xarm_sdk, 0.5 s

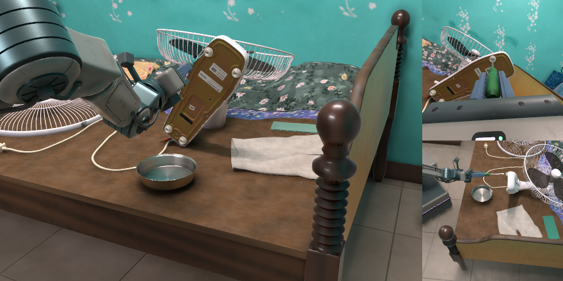R 652 309 760, 69 71 14, 55 -64 53, 23. Camera 390 -649 1007, 30 87 -39, 94 -33 -2
arm.set_servo_cartesian([652.4, 308.7, 759.9, 75.7, -56.6, 148.0])
arm.set_gripper_position(175)

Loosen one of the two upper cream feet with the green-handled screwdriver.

arm.set_servo_cartesian([653.4, 307.6, 758.7, -76.9, -53.6, -54.7])
arm.set_gripper_position(0)
